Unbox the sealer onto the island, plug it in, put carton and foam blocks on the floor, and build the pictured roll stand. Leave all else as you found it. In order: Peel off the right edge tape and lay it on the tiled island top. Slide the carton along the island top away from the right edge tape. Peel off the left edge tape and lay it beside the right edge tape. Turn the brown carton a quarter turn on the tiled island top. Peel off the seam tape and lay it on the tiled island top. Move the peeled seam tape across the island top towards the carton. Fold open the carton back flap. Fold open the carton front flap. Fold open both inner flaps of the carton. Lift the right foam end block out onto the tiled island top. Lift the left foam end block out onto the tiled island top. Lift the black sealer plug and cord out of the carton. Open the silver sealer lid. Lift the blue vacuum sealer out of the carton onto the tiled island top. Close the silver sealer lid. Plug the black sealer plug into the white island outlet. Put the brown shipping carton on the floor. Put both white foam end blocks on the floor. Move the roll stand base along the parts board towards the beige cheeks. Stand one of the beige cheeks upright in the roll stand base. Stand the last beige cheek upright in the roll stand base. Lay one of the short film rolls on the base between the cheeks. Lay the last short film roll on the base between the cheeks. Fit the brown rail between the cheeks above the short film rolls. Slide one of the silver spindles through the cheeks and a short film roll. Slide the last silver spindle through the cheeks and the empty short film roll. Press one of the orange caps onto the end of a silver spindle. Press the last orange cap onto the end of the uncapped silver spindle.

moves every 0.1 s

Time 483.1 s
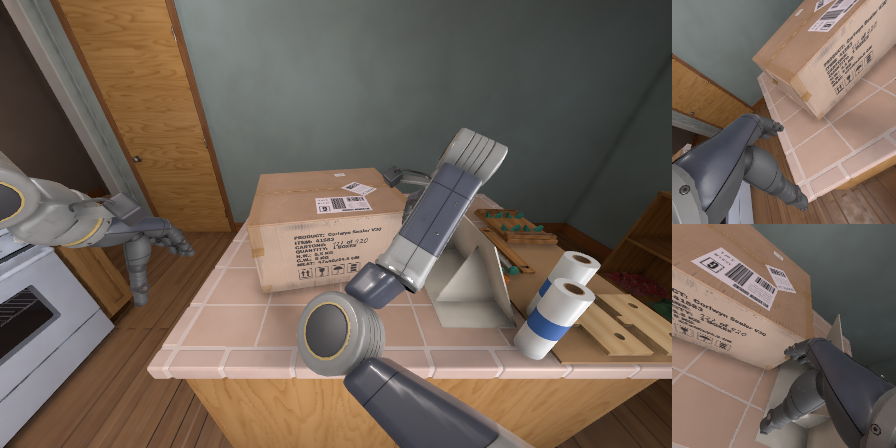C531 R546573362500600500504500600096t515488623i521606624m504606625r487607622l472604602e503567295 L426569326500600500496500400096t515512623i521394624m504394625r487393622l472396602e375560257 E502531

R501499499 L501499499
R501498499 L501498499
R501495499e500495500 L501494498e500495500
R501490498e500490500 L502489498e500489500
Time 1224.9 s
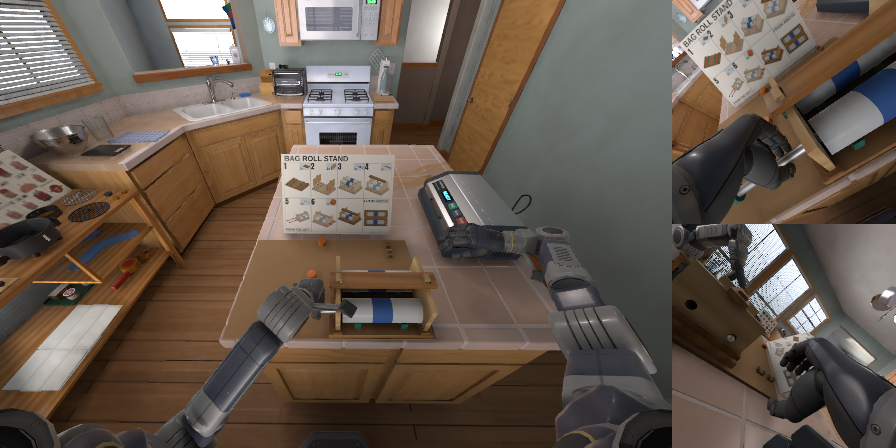C541 R587629367443577529421439508052t515513624i521580625m504580625r487581622l473583610e603593288 L489639325508600500494501400016t514470624i521439625m504439625r488440621l472441609e433634259 E500541

L499500499t500504500i500494500m500494500r500492501l501490500
Li500495500m500495500l500491500
Ll500492500
Lt501501500i500498500r499498500
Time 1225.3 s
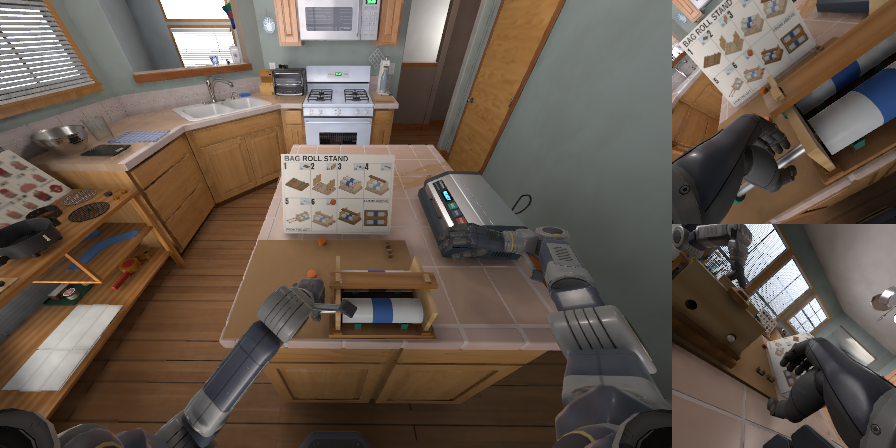C541 R587629367443577529421439508052t515513624i521580625m504580625r487581622l473583610e603593288 L489639325508600500494501400027t514474624i521433625m504432625r488432622l473430610e433634259 E500541

hold
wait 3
L499499499t500505500i500496500m500496500r500496500l500496500
L497494499t500507500i500493500m500493500r500493500l500493500
L493487499500500499500
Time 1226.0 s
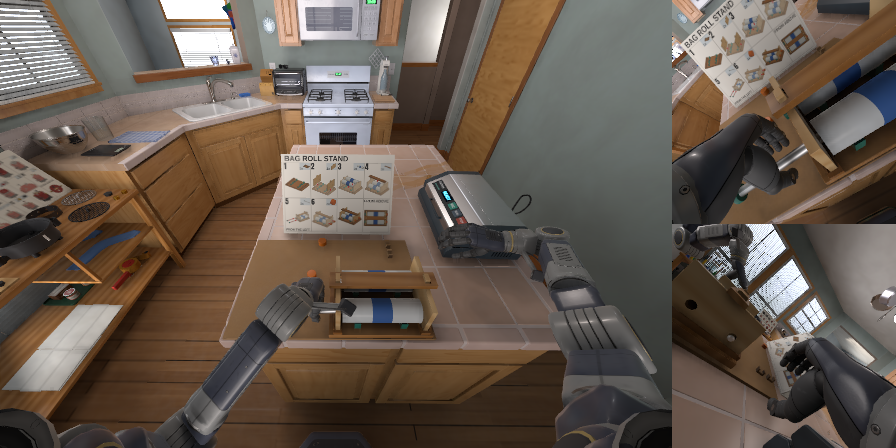C541 R587629367443577529421439508052t515513624i521580625m504580625r487581622l473583610e603593288 L488637325509600500494501400038t515479624i521426625m504427625r487426622l473424610e433634260 E500541

L485483499500500497500
L476482499499500493500
L464488498499499486500t500501500
L455494498499498481500
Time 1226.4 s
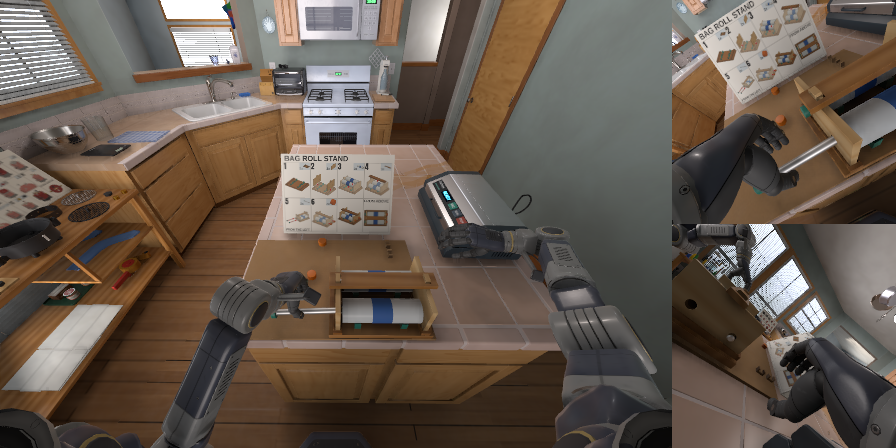C541 R587629367443577529421439508052t515513624i521580625m504580625r487581622l473583610e603593287 L476631325524597499496500400041t515481624i521425625m504425625r487424622l473422610e433635253 E500541

L451496498499498479500
L451499499499498479500
L455505500500498479500
L463510499500499482500
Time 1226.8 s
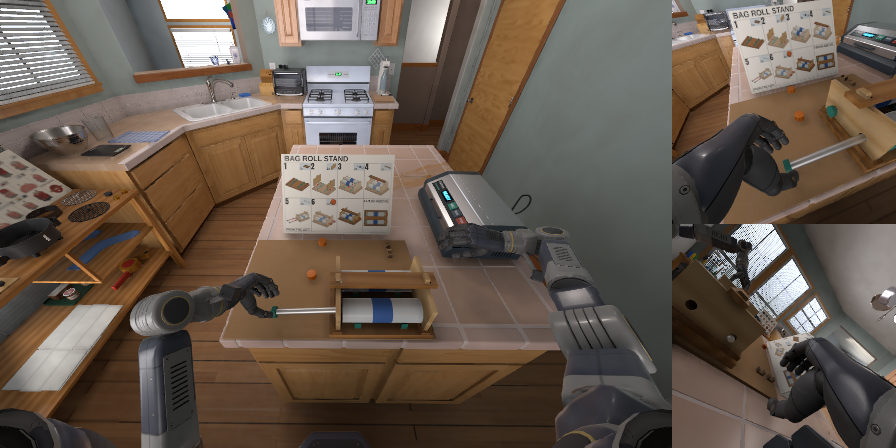C541 R587629367443577529421439508052t515513624i521580625m504580625r487581622l473583610e603593288 L459631325551586499498500400042t515481624i521425625m504425625r487424622l473422610e443637241 E500541

L481516499500499489500
L497520498
L503513498
hold
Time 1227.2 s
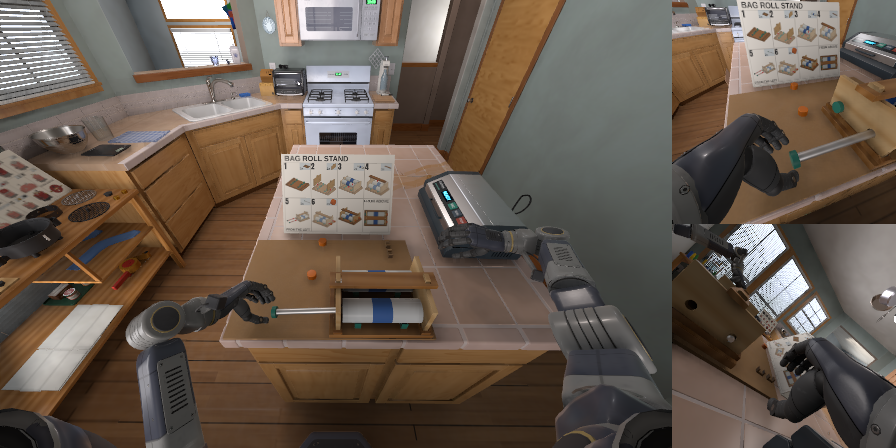C541 R587629367443577529421439508052t515513624i521580625m504580625r487581622l473583610e603593288 L455637325559581500499500400042t515482624i521425625m504425625r487424622l473422610e449637238 E500541

L500500499
hold
hold
hold
hold
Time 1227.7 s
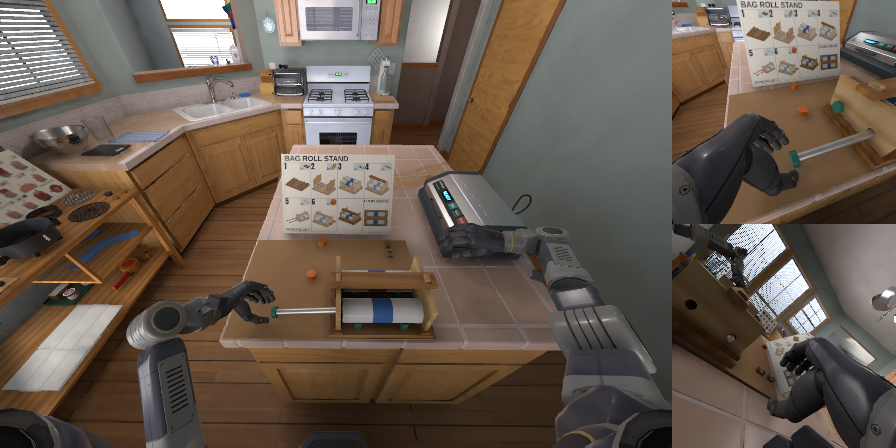C541 R587629367443577529421439508052t515513624i521580625m504580625r487581622l473583610e603593288 L455638325559581500499500400042t515482624i521425625m504425625r487424622l473422610e449637238 E500541

L502503499
L504507499
L505509499
L505508499
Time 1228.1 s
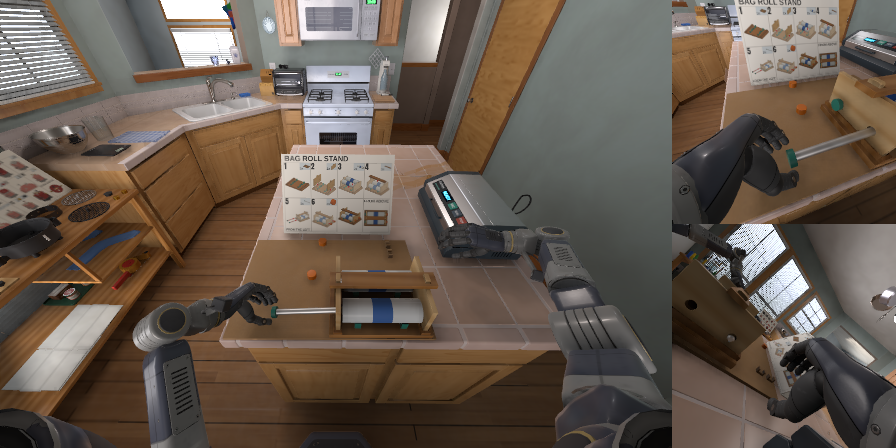C541 R587629367443577529421439508052t515513624i521580625m504580625r487581622l473583610e603593288 L457640325559581500499500400042t515481624i521425625m504425625r487424622l473422610e452637237 E500541

L503505499
hold
hold
Lt500496500i500504500m500504500r500504500l500502500
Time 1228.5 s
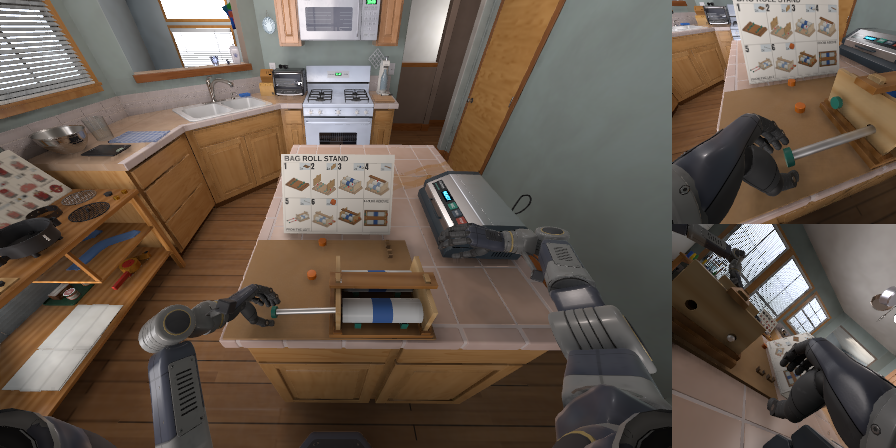C541 R587629367443577529421439508052t515513624i521580625m504580625r487581622l473583610e603593288 L458641325559581500499500400041t515481624i521425625m504425625r487424622l473422610e453637236 E500541

Lt500488500i500512500m500512500r500512500l500510500
Li500512500m500512500r500512500l500510500
Lt500489500i500511500m500511500r500511500l500511500
Lt500502500i500500499l500505500
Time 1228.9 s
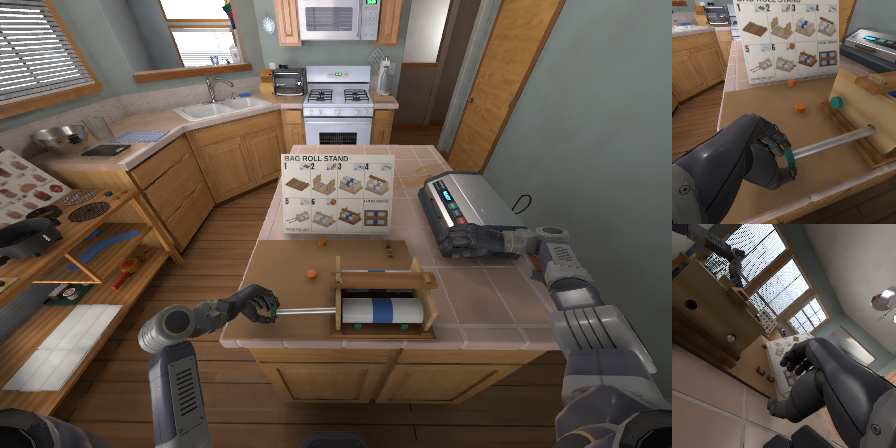C541 R587629367443577529421439508052t515513624i521580625m504580625r487581622l473583610e603593288 L458641325559581500499500400023t515474625i521433627m504439626r487439622l472435610e453637236 E500541

Lt501495498i500504498m500499499l500506500
Lt501488497i500507498m501498499
Lt501488497
Lt500490498
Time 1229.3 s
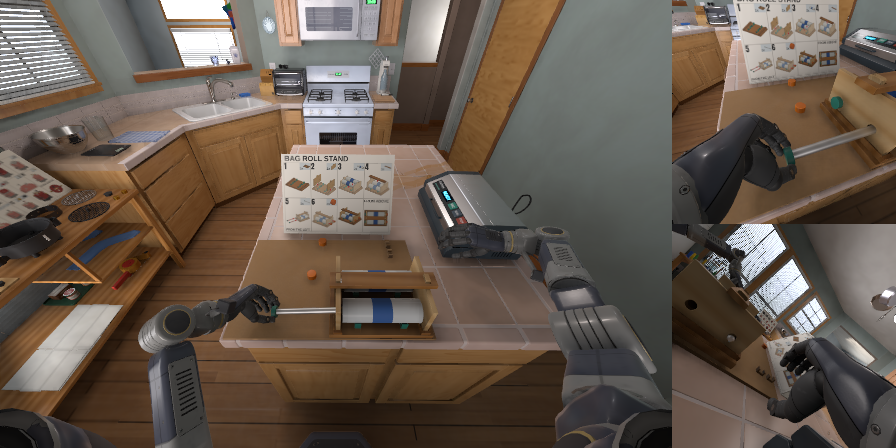C541 R587629367443577529421439508052t515513624i521580625m504580625r487581622l473583610e603593288 L458641325559581500499500400022t515472624i521432626m504437625r487440622l472439610e453637236 E500541

Lt500490498i499510498m500502500r500501500
Lt500489497i499511497m500503499
Lt501487497i499512497m500503499
L501500499t501486496
L506498499
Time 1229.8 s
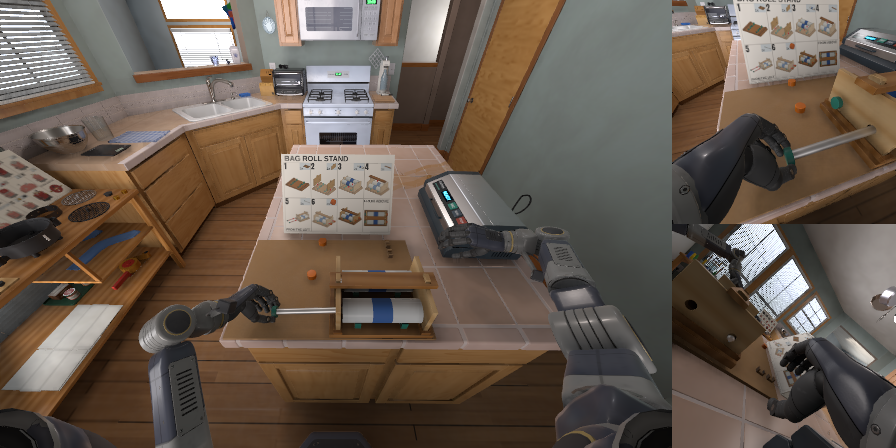C541 R587629367443577529421439508052t515513624i521580625m504580625r487581622l473583610e603593288 L458641325559581500500500400021t515472624i521433626m504438625r487441622l472439610e453637236 E500541

L512496499
L517495499
L520494499
L522495498
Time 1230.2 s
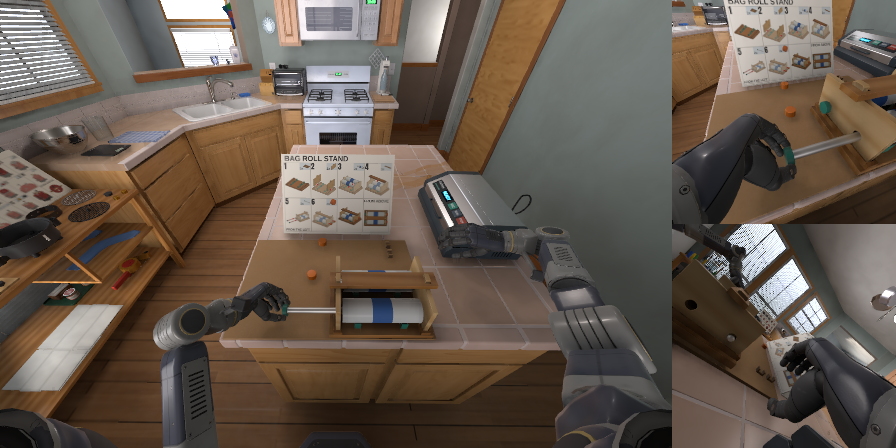C541 R587629367443577529421439508052t515513624i521580625m504580625r487581622l473583610e603593288 L465640325559581500499500400021t515472624i521433626m504438625r487441622l472439610e454637235 E500541

L524496498
L525497498
L525498498e507499495
L523499497
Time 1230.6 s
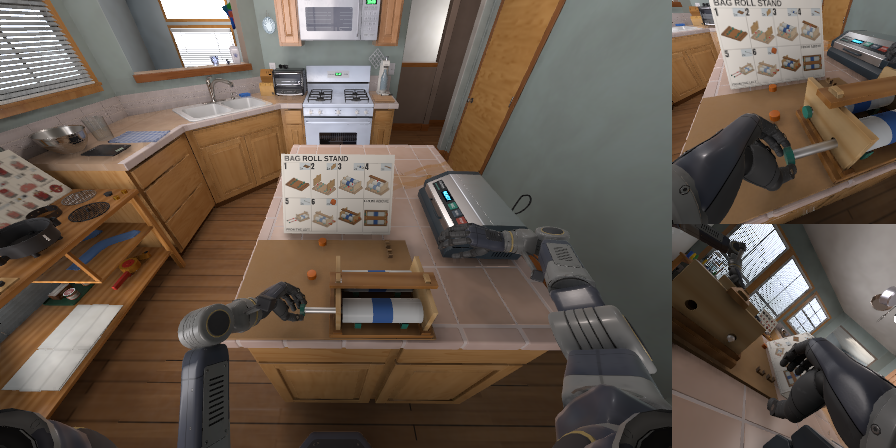C541 R587629367443577529421439508052t515513624i521580625m504580625r487581622l473583610e603593288 L477638325559581500499500400021t515472624i521433626m504438625r487441622l472439610e457636232 E500541

L520500498
L519500498
L517500498
L515500498
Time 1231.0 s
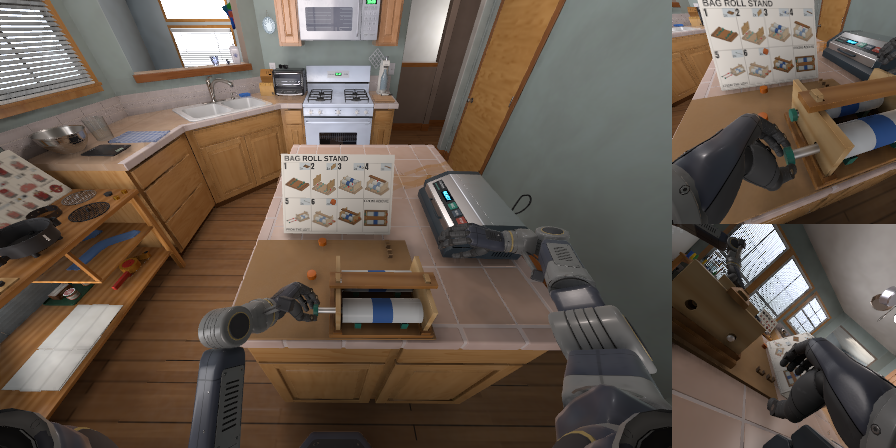C541 R587629367443577529421439508052t515513624i521580625m504580625r487581622l473583610e603593288 L486638324559581500500500400021t515472624i521432626m504438625r487441622l472439610e458635230 E500541

L513500498
L508500499
hold
hold
L499500498
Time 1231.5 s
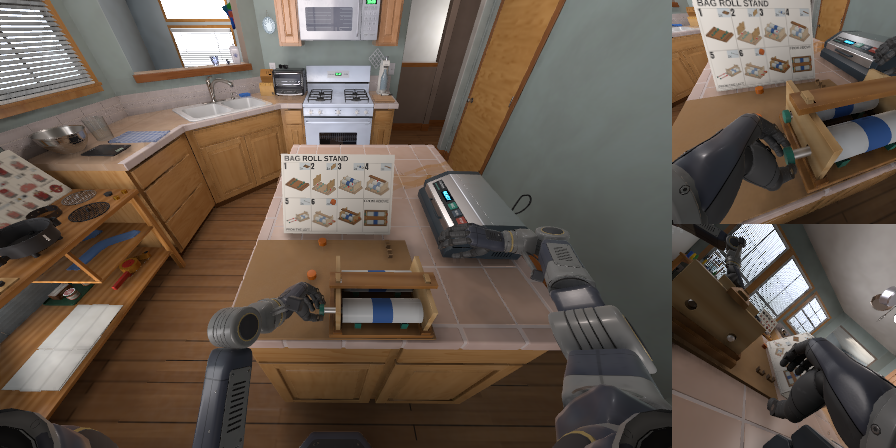C541 R587629367443577529421439508052t515513624i521580625m504580625r487581622l473583610e603593288 L489638324559581500500500400021t516471624i521432626m504438625r487441622l472439610e457635230 E500541

hold
hold
L499501498
hold
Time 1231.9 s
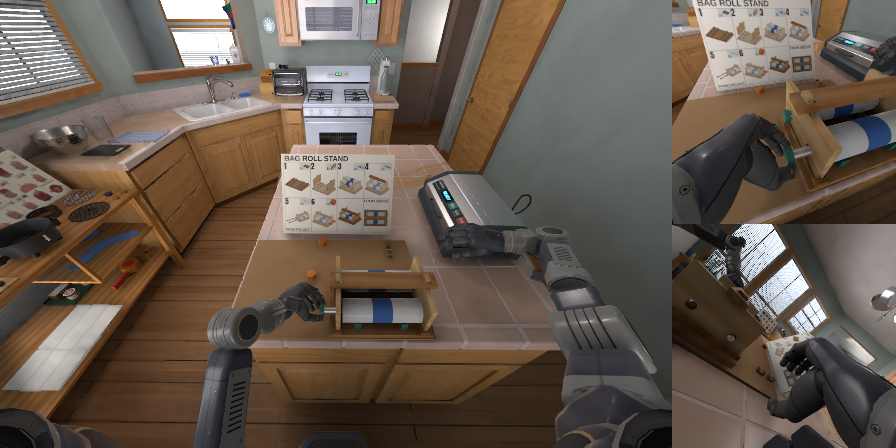C541 R587629367443577529421439508052t515513624i521580625m504580625r487581622l473583610e603593288 L489638324559581500500500400021t516471624i521432626m504438625r487441622l472439610e458635229 E500541

L500501498t500488496i500513496m500501500
hold
hold
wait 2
L501500498
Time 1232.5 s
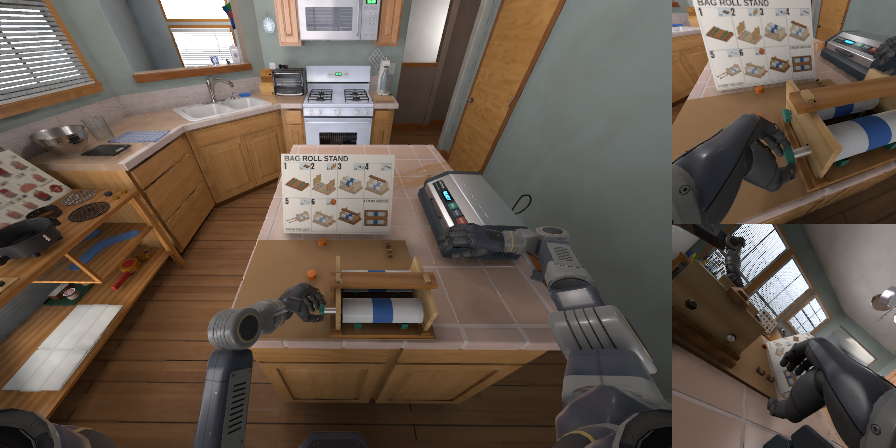C541 R587629367443577529421439508052t515513624i521580625m504580625r487581622l473583610e603593288 L489639324559581500500500400021t516471624i521432626m504438625r487441622l472439610e458635229 E500541

L503500498
L505500498
L506500498
L506500498
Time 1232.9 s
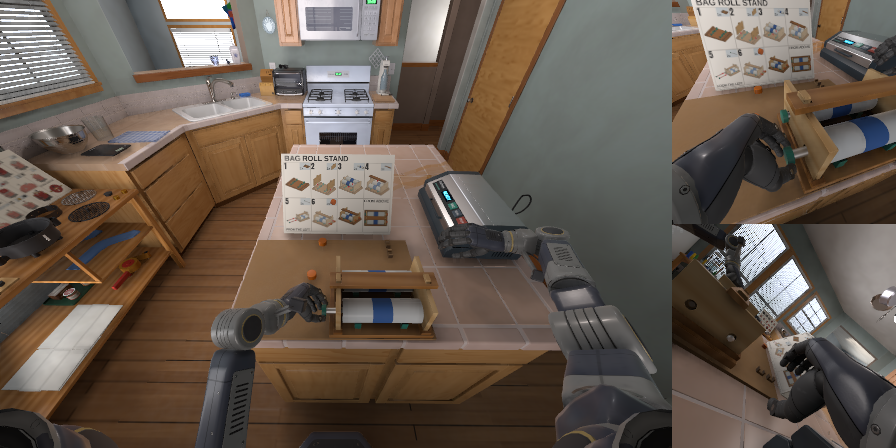C541 R587629367443577529421439508052t515513624i521580625m504580625r487581622l473583610e603593288 L491639324559581500500500400021t516471624i521432626m504438625r487441622l472439610e458635229 E500541

L505500498
hold
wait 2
Ri500502501m500499500 Lt499488497
Rt500494501i499509501m500488495r500493498l500498500
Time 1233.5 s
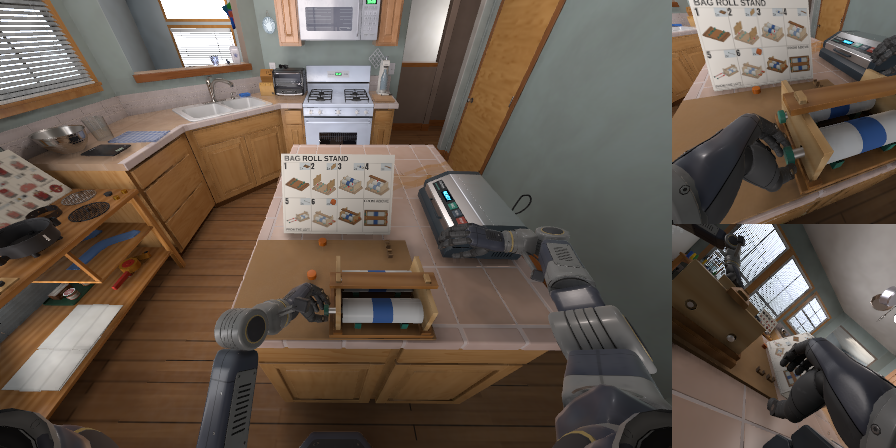C541 R587629367443577529421439508052t515513624i521581625m504580625r487581622l473583610e603593288 L492639324559581500500500400021t516471624i521432626m504438625r487441622l472439610e458635229 E500541

Rt500485501i496517500m501474480r501473485l503481497
Rt500479499i495521498m502470462r502463466l506461481
Rt500482498i496515498m502478462r502472454l505461459
Ri498507498m501491474r501488466l502479459
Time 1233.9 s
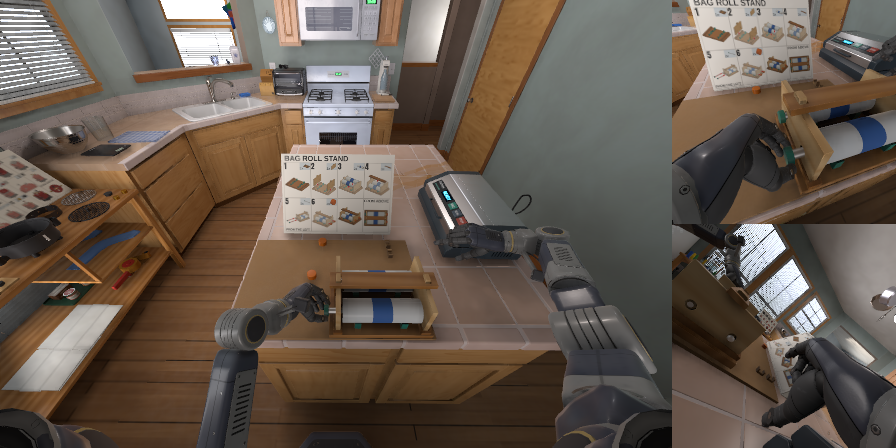C541 R587629367443577529421439508068t515492624i516604624m506546587r489542586l478542588e603593288 L492639324559581500500500400021t516471624i521432626m504438625r487441622l472439610e458635229 E500541

Rr501498484
Rm500500495l500502490
Rt500501500i499499500r500500495l501501496
R495496498501502498500t500509501i499492500l501501497 L501500498
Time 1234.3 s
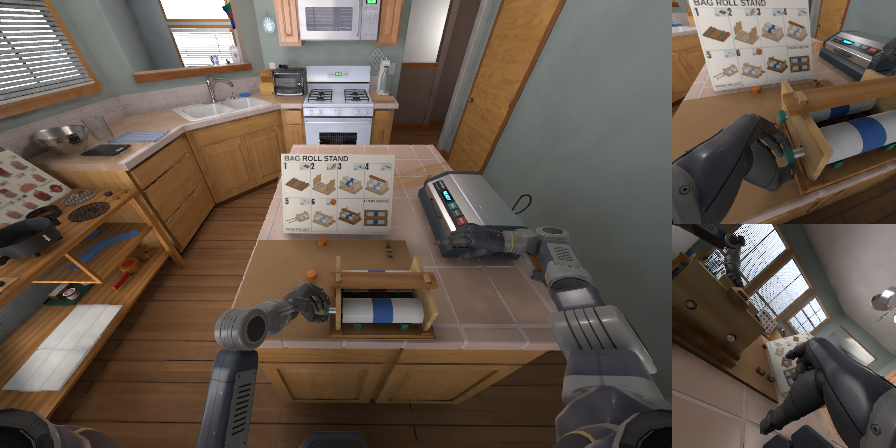C541 R587629367443577529421439508069t515488623i515600625m506544575r490540569l478539561e603593288 L492639324559581500500500400021t516471624i521432626m504438625r487441622l472439610e458635229 E500541

R489491497501504496500t500515501i500490500e512512476 L503500498
R486488496500506495500t500515501i500491499l500500499 L505500498
R483486496501507494500t500513500i500491499 L505500498
R477482496501510491500t500513500i500489500 L505500498
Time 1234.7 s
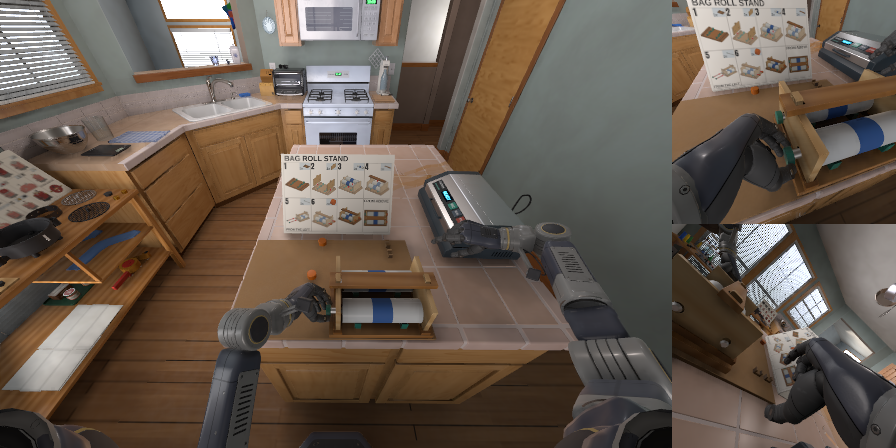C541 R582625367452581535418445514045t515506624i515587625m506544575r490540566l479539560e608599276 L494639324559581500500500400021t515471624i521432626m504438625r487441622l472439610e457635229 E500541

R472478496501512490500t500504500i500495500 L505500498
R468475495502512489500 L504500498t499492498i499509498
R459472494502514487500t500503500i500495500e510496483 L503500498t500498500i500502500
R451471494502515486500i500495500e512486492 Lt500501500i500499500m500499500r500499500l500499500
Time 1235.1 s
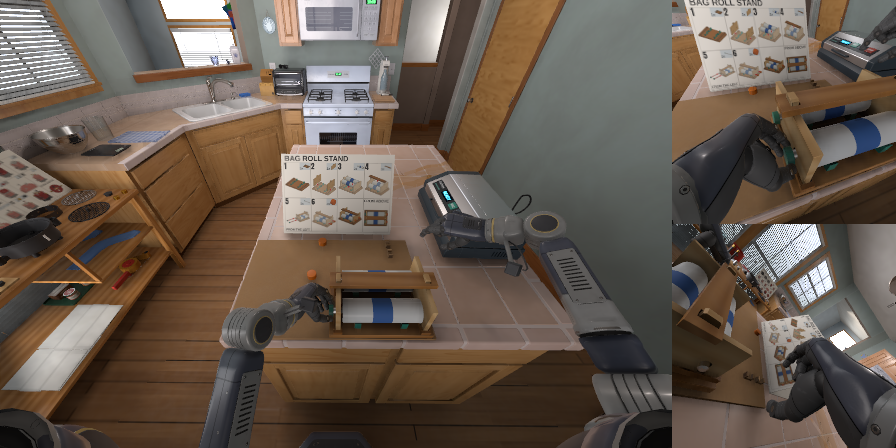C541 R571616366472586542414458528037t515510624i515582625m506544575r490540566l479539560e612601265 L496639324559581500500500400021t515471624i521432626m504438625r487441622l472439610e457636230 E500541

R447472494502514487500i500496500e511478505 Lt500502500i500498500m500497500r500497500l500497500
R444476494502513489500t500504500e508472518 Lt500504500i500497500m500496500r500496500l500496500
R443482494502512490500t501516498i502483497m500500498r500500499l500500499 Lt500506500i500496499m500492500r500493500l500493500
R443488494502511490500t500499500i500499500m500500499l501500500 L498499499t500508500i500493499m500487500r500488500l499486500
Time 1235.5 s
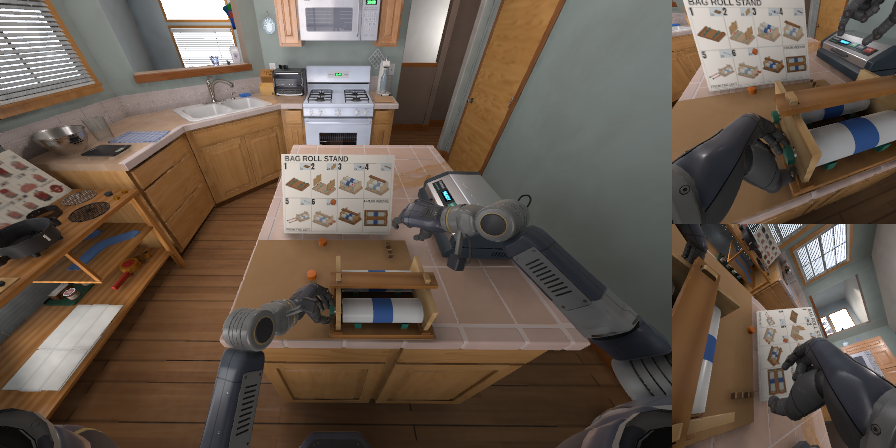C541 R549606364499588547415475545028t515516624i515576625m506544575r490540566l479539559e615590273 L496639324559581500500500400028t515475624i521429626m504435625r487438622l472436610e457636230 E500541

R442494494501511491500t500498500r500501500 L491494500i500493499m500490500r500488500l501488500
R442499495501511491500m500500501r500500501l500500501 L483489500i500497500m500496501l501492499
R443506496502511491500 L476485500i500501500
R444511495502510492500e449492548 L470482501t500494500i500504500m500504500r500505500l500503500
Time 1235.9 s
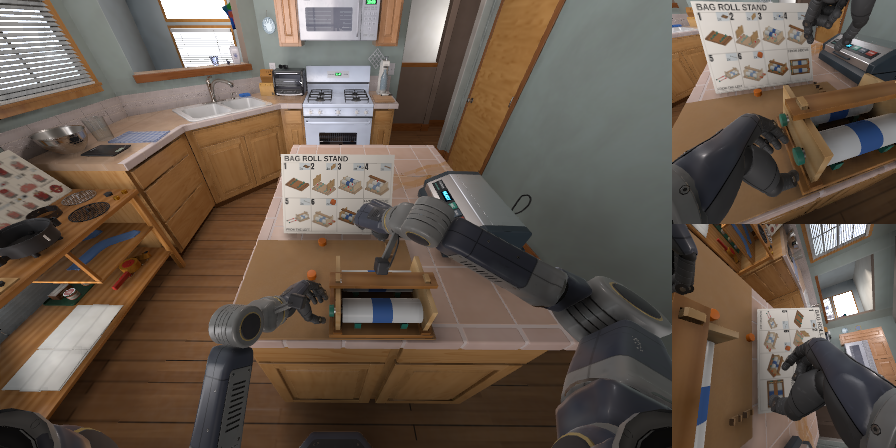C541 R521605362522585547421487560027t515518624i515576625m506544574r490540566l479539560e601584296 L490635324559581500500500400043t515482624i521423625m504424625r487425622l473422609e454636232 E500541

R445517495502509493500e445495541 L460480504t500494500i500504500m500505500l500505500
R448522495502509493500e440499534 L452480507i500504500m500505500l500505500
R450527495501508493500 L449481508i500504500
R451529495501507494500 L449482509500501500500t500501500i499500500m500501500
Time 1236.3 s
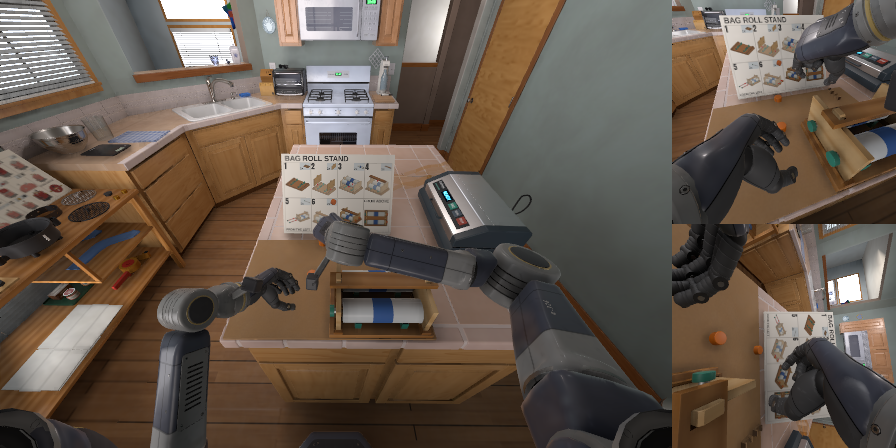C541 R499614360538581545429494570027t515518624i515576625m506544574r490540566l478539560e575583311 L470626327559581500500500400032t515476624i521428625m504430625r487430622l473427609e440637243 E500541

R454532495501506494500 L449481509t500496500i500502500m500501500e452490522
R459533495501506495500 L449481509t500501500i500499500
R467527496501505496500 L449481509t500496500i500503500m500502500
R478519496500503497500e469502499 L451480510t499501500i500502500m501500500
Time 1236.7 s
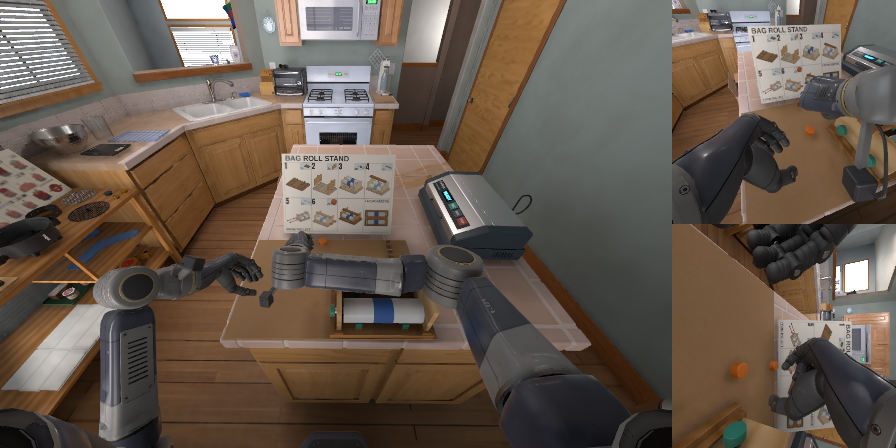C541 R481628359549577541436499577027t515518624i515576625m506544574r490540566l478539560e552587313 L447618332559581499499500400030t515475624i521429625m504431625r487430622l473428609e421632251 E500541

R490509498 L451481510m500499500
L454482509m500499500
L463485507
L474489504
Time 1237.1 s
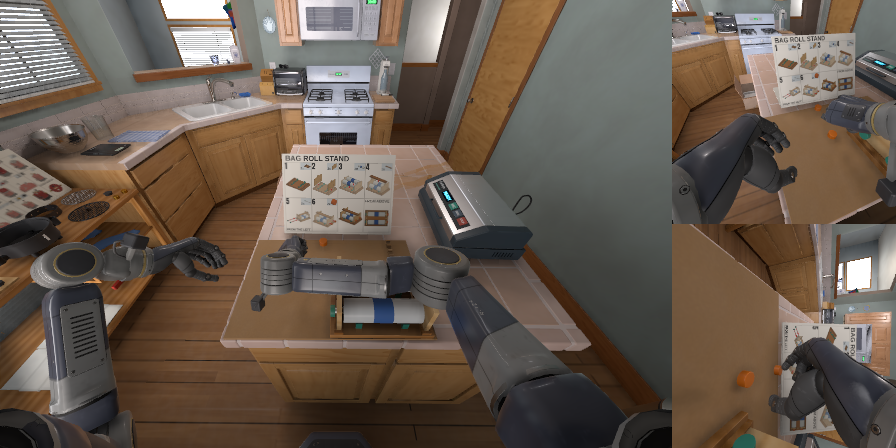C541 R478631358550576541437500577027t515518624i515576625m506544574r490540566l478539560e548587313 L428611336559581499499500400030t515475624i521431625m504431625r487430622l473428609e407624257 E500541

L488495502500500500500
L498499500
hold
hold
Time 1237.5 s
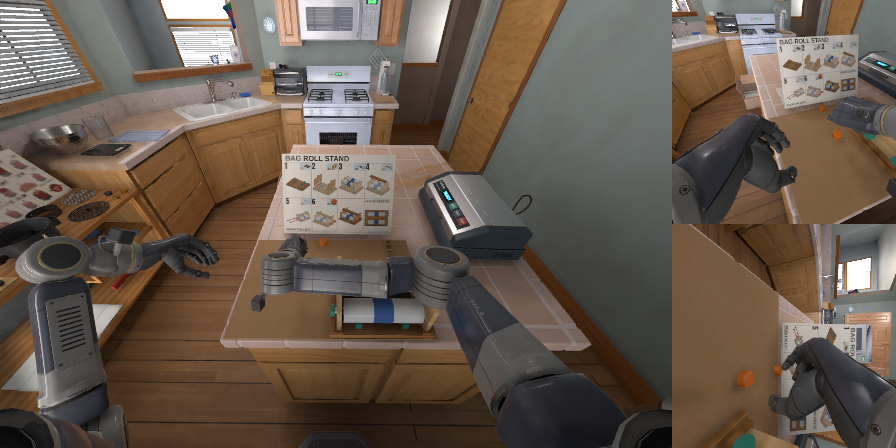C541 R478630358550577541436500577027t515518624i515576625m506544574r490540566l478539560e548587313 L423609337559581499498500400030t515475624i521431625m504431625r487430622l473428609e405622258 E500541

hold
L501499499
R502499499 L502499499
R503500499 L503499499
hold
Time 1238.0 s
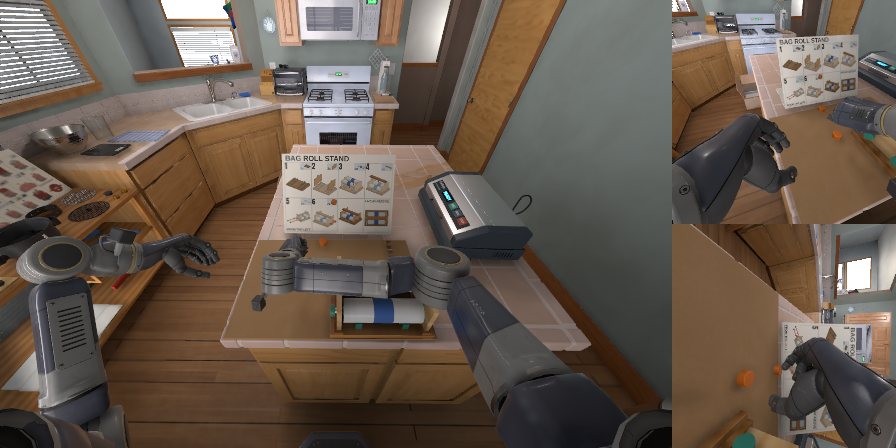C541 R478630358550577541436500577027t515518624i515576625m506544574r490540566l478539560e549587313 L423609337559581499498500400030t515475624i521431625m504431625r487430622l473428609e406622258 E500541

hold
R501499499
hold
R502503499
R503510500
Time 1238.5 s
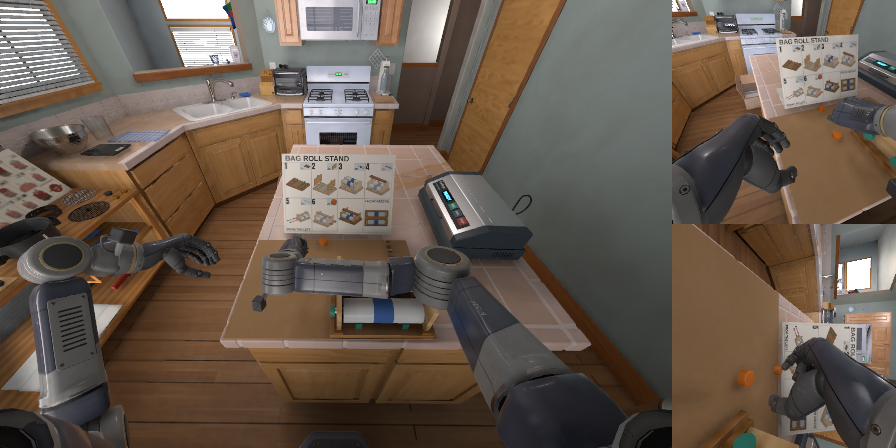C541 R479631358550577541436500577027t515518624i515576625m506544574r490540566l478539560e549587313 L424609337559581499498500400030t515475624i521431625m504431625r487430622l473428609e406622258 E500541

R504519501
R505526501
R505526501
R504522501
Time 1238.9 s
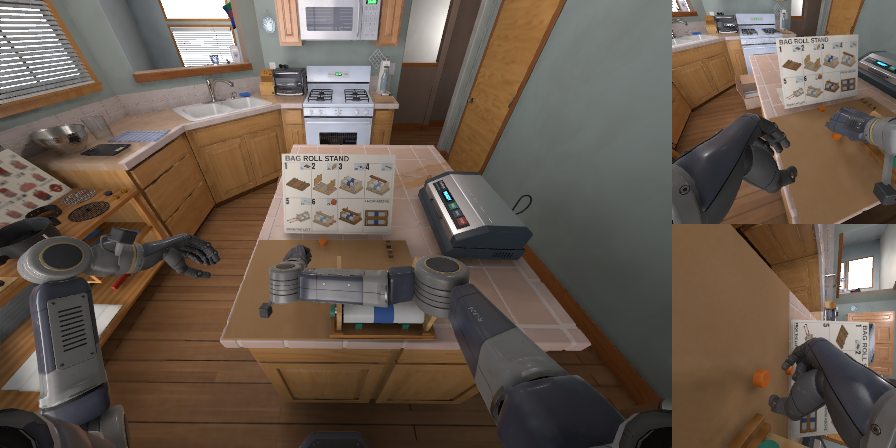C541 R480641359550577541437500577027t515518624i515576625m506544574r490540566l478539560e550592311 L424609337559581499498500400030t515475624i521431625m504431625r487430622l473428609e406622258 E500541

R503518500e500505498
R501514499
R501509498
hold
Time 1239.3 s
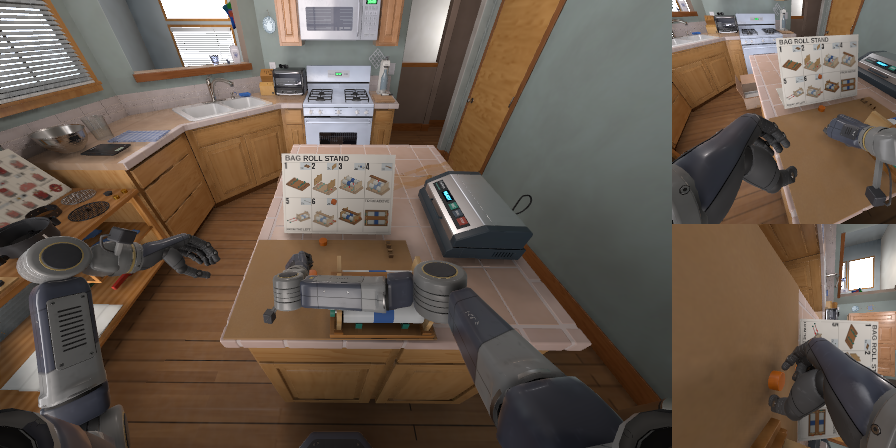C541 R481648360550576541436500577027t515518624i515576625m506544574r490540566l478539560e550594310 L424609337559581499498500400030t515475624i521431625m504431625r487430622l473428609e405622258 E500541

R501500499
Rt500504500i500496500
Rt500512500i500488500
Ri500488500
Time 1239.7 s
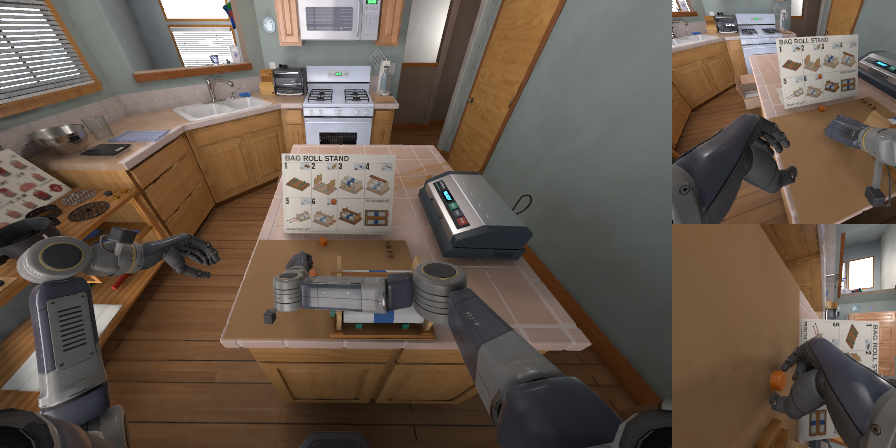C541 R481648360550577541436500577020t515522624i515571625m506544574r490540566l478539560e550594310 L424609337559581499498500400030t515475624i521431625m504431625r487430622l473428609e405622258 E500541

Rt500510500i501488500
Rt500501499i500497499
Rt501507498i501491497m500500498r500501498l501500498
Rt501515496i502485495m500500497r500500497l501500497
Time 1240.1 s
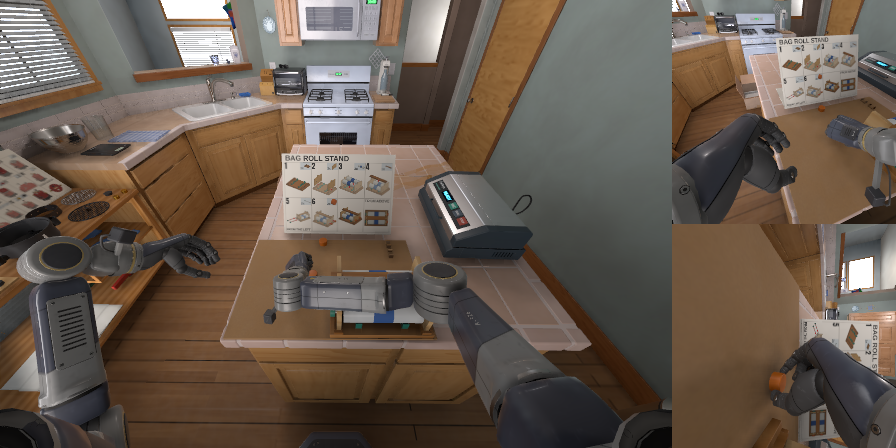C541 R481648360550577541436500577014t515525624i515566625m506544574r490540566l479539559e550594310 L424609337559581499498500400030t515475624i521431625m504431625r487430622l473428609e405622258 E500541

Rt502517495i503485495m500500497r500500497
Rt502519495i503484495m500500497r500500497l501500497
Ri502484495m500500497r500500497
Rm500500497r500500497l501500498
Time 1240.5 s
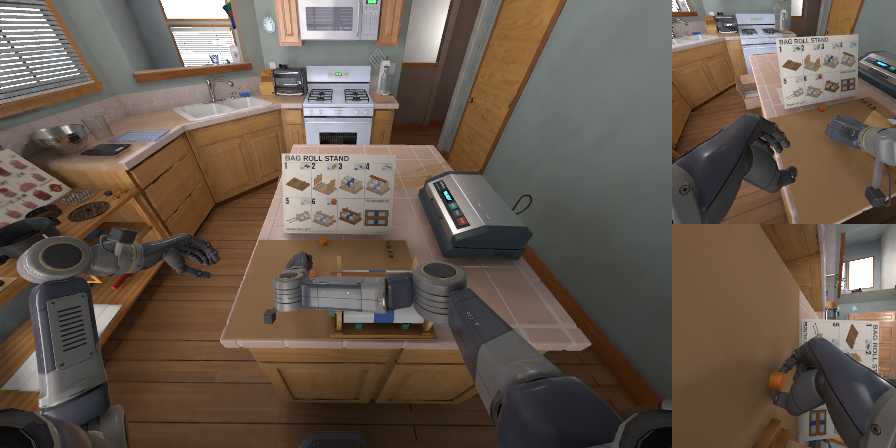C541 R481648360550577541436500577013t515526624i516565625m506544570r490540562l479539556e550594310 L424609337559581499498500400030t515475624i521431625m504431625r487430622l473428609e405622258 E500541

Rm500500497r500500497l500500498
hold
Rm500500497r500501497l500501498
hold
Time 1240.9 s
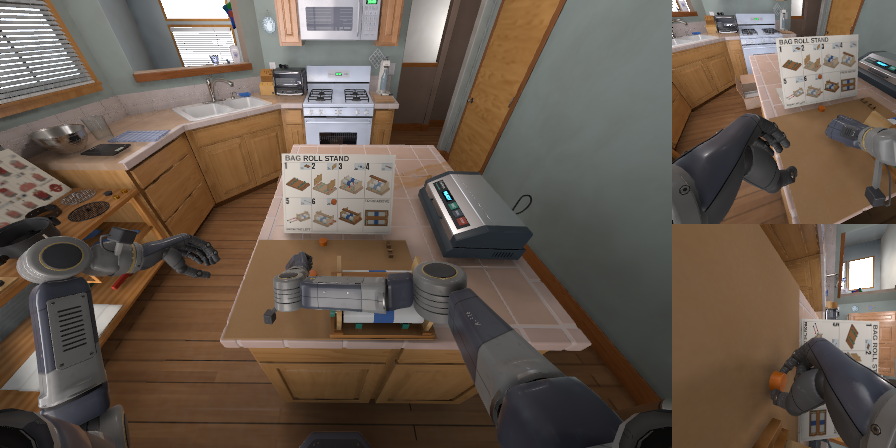C541 R481648360550577541436500577013t515526624i515565625m506544566r490540558l479540553e550594310 L424609337559581499498500400030t515475624i521431625m504431625r487430622l473428609e405622258 E500541

Rm500500497l500501498
hold
Rm500501498r500501499l500501499
hold
R501498499t502523493i503479493m500501500r499502499 Lt500497500i500503500m500504500r500505500l500504500
R501491499t505538483i507464483m500500501r499501500l500500501 Lt500496500i500504500m500505500l500505500
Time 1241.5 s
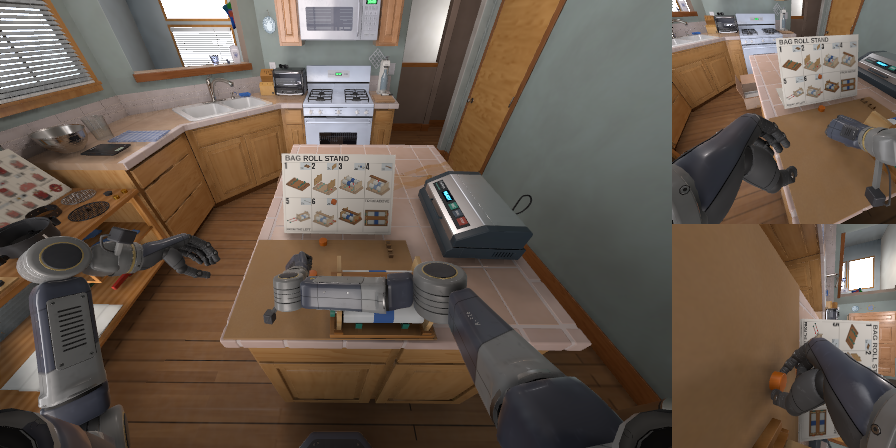C541 R481648360550577541436500577013t515527624i515565625m506545563r490542557l478541551e550594310 L424609337559581499498500400028t515475624i521431625m504432625r487432622l473429609e405622258 E500541

R501482499t507550472i510454471 Li500504500m500505500r500506500l500505500
R501469499t507550471i511453470r500501500l500501500 Lt500497500i500504500m500505500r500506500l500505500
R501458499i511452469r500501499e502481508 Lt500497500i500504500m500505500r500506500l500505500
R503450497t506544474i512448467m500500499e504476509 Lt500497500i500504500m500505500r500506500l500505500
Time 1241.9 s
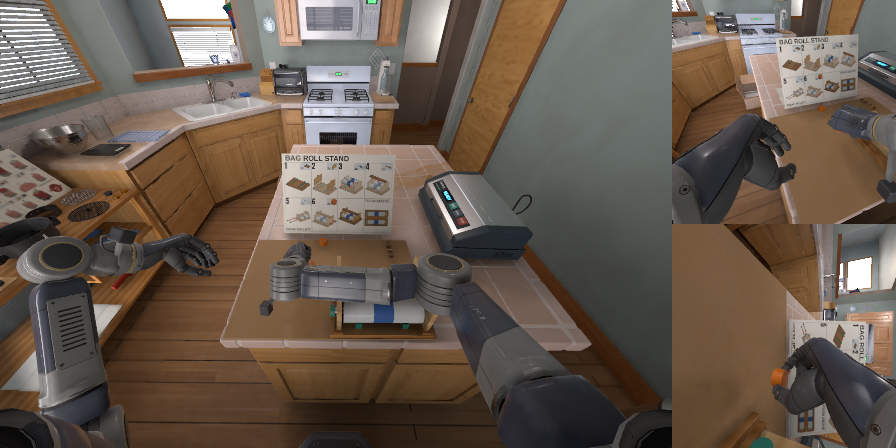C541 R481635360549577541436500577008t516535622i514571625m506545564r490543557l478542551e551589313 L424609337559581499498500400018t515470624i521437625m504438626r487440622l473436609e405622258 E500541

R507447494499501502500t505539477i513444465e508479507 Lt500497500i500504500m500505500r500506500l500505500
R517451486498503507500e519486504 Lt500496500i500504500m500505500r500506500l500505500
R528458478496504511500e531492501 Lt500496500i500504500m500506500r501506500l500505500
R536466473495505514500t504537479 Lt500496500i500505500m500506500l500505500
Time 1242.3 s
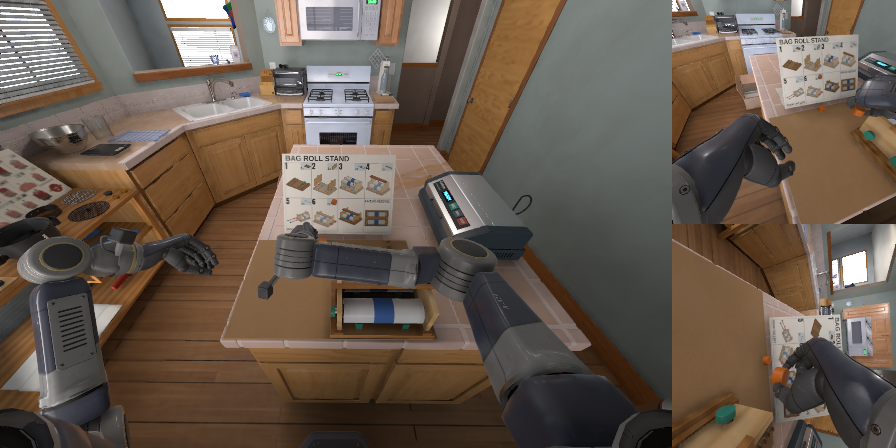C541 R486616355545581538438497579008t517536622i514573625m506545563r490543556l478542551e560582314 L424609337559581499498500400009t515467624i521441625m504444626r487446622l472441609e406623258 E500541

R541472470494506516500 Lt500496500i500505500l500505500
R544476469493507517500 Lt500496500i500505500
R546480470493507518500 Lt500496500i500505500
R548484471492508520500e548522470 Lt500496500
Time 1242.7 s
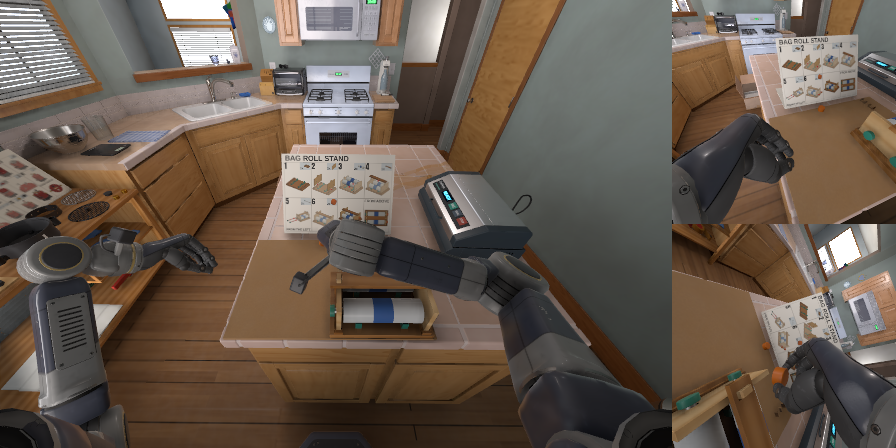C541 R505604340522594526449488585008t517536622i514573624m506545563r490543556l478542551e579589307 L424609337559581499498500400000t515461624i521448626m504449626r488449622l472447609e405622258 E500541

R550487472492508520500 Lt500496500
R553493474491508521500 Lt500494498i500505498m500502499
R555499477491508522500 L503500498t503478490i499513494m500507496
R555504480491509523500 L512505496t504471485i498517492m501508495e505505495
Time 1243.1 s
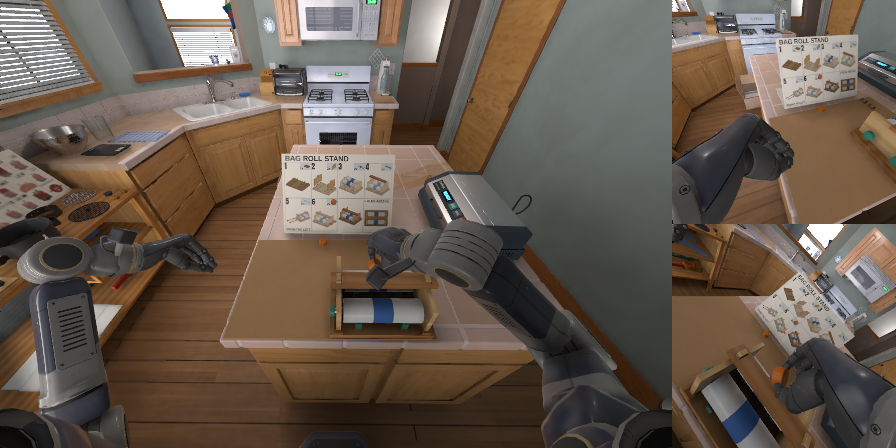C541 R527601329493599513464485592008t517535622i514572624m506545563r490543556l478542551e598604284 L424609337559581499498500400000t515457623i522450625m504451625r488449622l472447609e405623258 E500541

R555510483491509523500 L523512493t503481492i498511495m501504498e513511491
R555516487491508522500 L533518491t502492497i498506498m500501500
R554521490492508522500 L540523489500500499500t500502500i499502499m499499500
R552526494493508521500t503537478e466529448 L544525489i500502499m499500500
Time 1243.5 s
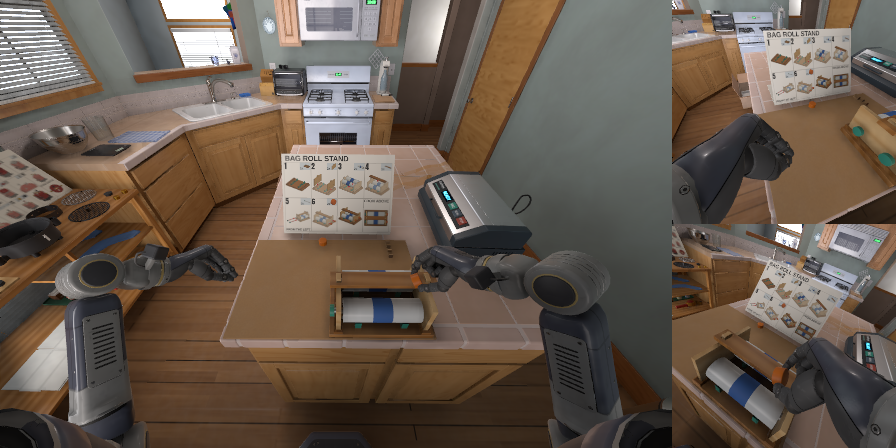C541 R547605323464593504479487597008t517535622i514572624m506545563r490543556l478542551e593625251 L435615334559581499498500400000t514456623i521448626m504451625r488449622l472447609e416630253 E500541

R550531498493507520500 L544525488500500499500
R547535500493507519500 L544525488
R544537502493507518500 L545525488m501500500
R539540503493506516500 L545525488500500499500
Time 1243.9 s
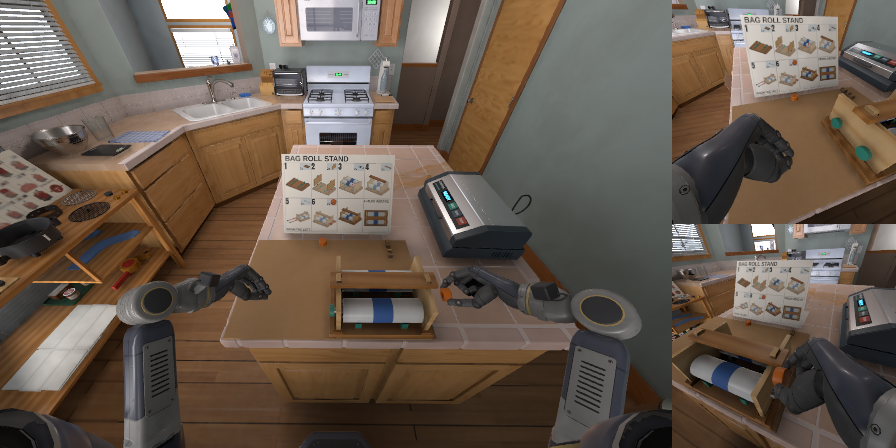C541 R569621323434575501495494600008t514536622i514573624m506545563r490543556l478542551e581632240 L457628329560580499499500400000t514458623i521449625m504451625r488449622l472447609e437637244 E500541

R531540503494505514500 L544525488
R510532502496504509500 L543521489
R492523501 L541517491
R484516500 L535510494e528494484
